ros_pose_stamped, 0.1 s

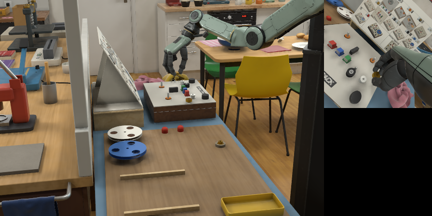R -46 -684 135, 1 1 -100, 75 -67 0, 15, tips 20 38 148, 31 73 150, 7 73 150, -14 52 67. Base. Camera 1725 138 656, -84 -43 -34, -45 89 -2
pose: {position: {x: -0.0457, y: -0.6840, z: 0.1345}, orientation: {x: -0.913, y: -0.408, z: -0.005, w: 0.003}}
gripper: {position: 0.0154}
thumb: {thumb_x: 0.0197, thumb_y: 0.0383, thumb_z: 0.1479}
index: {index_x: 0.0312, index_y: 0.0728, index_z: 0.1498}
middle: {middle_x: 0.0072, middle_y: 0.0728, middle_z: 0.1497}
ring: {ring_x: -0.0143, ring_y: 0.0522, ring_z: 0.0674}
base: {forward: 0.0000, left: 0.0000, turn_left: 0.000}

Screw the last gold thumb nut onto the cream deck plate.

pose: {position: {x: -0.0588, y: -0.6981, z: 0.1173}, orientation: {x: -0.912, y: -0.410, z: 0.001, w: 0.002}}
gripper: {position: 0.0005}
thumb: {thumb_x: 0.0213, thumb_y: 0.0555, thumb_z: 0.1426}
index: {index_x: 0.0292, index_y: 0.0620, index_z: 0.1459}
middle: {middle_x: 0.0072, middle_y: 0.0642, middle_z: 0.1463}
ring: {ring_x: -0.0143, ring_y: 0.0523, ring_z: 0.0675}
